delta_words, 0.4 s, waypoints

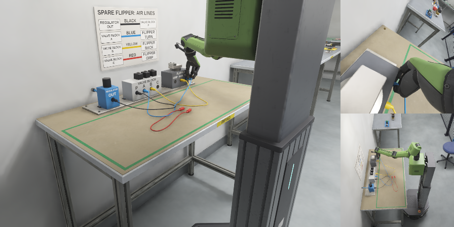R 112 335 1439, -26 95 -20, 68 32 65, 5, tips 13 40 123, 23 61 125, 4 59 124, -10 43 56. Base. Camera 1245, 0 37 93, 100 1 0

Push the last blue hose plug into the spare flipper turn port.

R left 4 down 1 away 3 tipaway 1 ccw 1 close 5t505522490i498486495m501488494r500500500 B500500501
